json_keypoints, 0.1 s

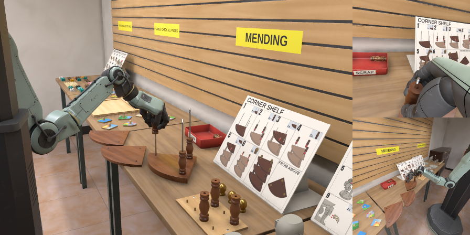R 439 -480 159, 38 -15 -91, -36 -93 0, 16, tips 20 38 148, 31 71 148, 8 75 149, -13 51 68. Base. Camera -854 -305 576, 94 -19 -29, -20 -98 0
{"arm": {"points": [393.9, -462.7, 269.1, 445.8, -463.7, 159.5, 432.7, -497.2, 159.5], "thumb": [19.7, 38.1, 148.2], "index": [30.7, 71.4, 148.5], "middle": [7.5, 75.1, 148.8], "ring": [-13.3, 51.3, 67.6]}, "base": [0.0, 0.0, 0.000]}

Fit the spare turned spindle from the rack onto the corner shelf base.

{"arm": {"points": [393.7, -462.9, 253.9, 443.2, -470.7, 144.4, 435.5, -490.4, 144.3], "thumb": [18.9, 54.1, 143.2], "index": [30.2, 68.6, 147.5], "middle": [7.7, 64.9, 145.0], "ring": [-13.3, 50.7, 67.8]}}
